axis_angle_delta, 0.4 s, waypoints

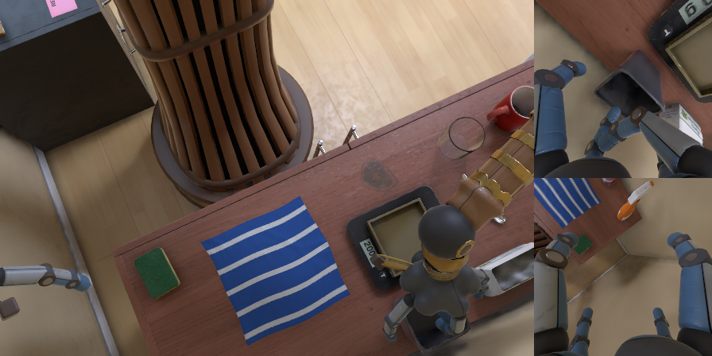R 485 -485 399, 37 4 -93, 17 -98 3, 195, tips 0 -110 179, 109 0 179, 0 109 179, -109 0 179. L 763 139 124, 49 -1 -87, -87 1 -49, 0, tips 0 -35 123, 95 0 179, 0 -20 179, -95 0 179. Camera 591 -147 1096, -21 10 -97, 42 91 1

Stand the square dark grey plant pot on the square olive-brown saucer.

right position: 0.0 0.0 0.0; rotation: -0.41 -0.91 0.07 0.1
left position: 0.2 0.1 -2.6; rotation: -0.34 -0.89 0.31 0.2; gripper: 0.0; thumb: 0.0 0.0 0.0; index: 0.0 0.0 0.0; middle: 0.0 0.0 0.0; ring: 0.0 0.0 0.0
